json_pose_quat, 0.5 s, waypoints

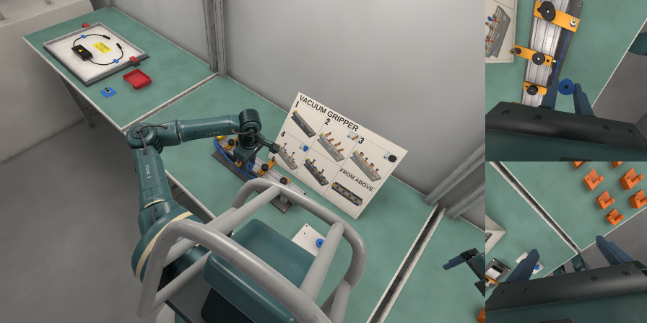R 386 -350 276, 0 0 -100, -55 -83 0, 110. L 437 292 157, 0 -1 -100, -100 0 0, 28. Base. Camera -25 -32 923, 48 37 -80, 61 -79 0
{"right": {"position": [0.386, -0.350, 0.276], "rotation": [0.000, -0.957, 0.289, -0.002], "gripper": 0.110}, "left": {"position": [0.437, 0.292, 0.157], "rotation": [0.003, 0.706, -0.708, 0.005], "gripper": 0.028}, "base": [0.000, 0.000, 0.000]}

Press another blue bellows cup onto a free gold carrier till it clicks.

{"left": {"position": [0.466, 0.364, 0.149], "rotation": [-0.002, 0.788, -0.616, 0.003], "gripper": 0.000}}
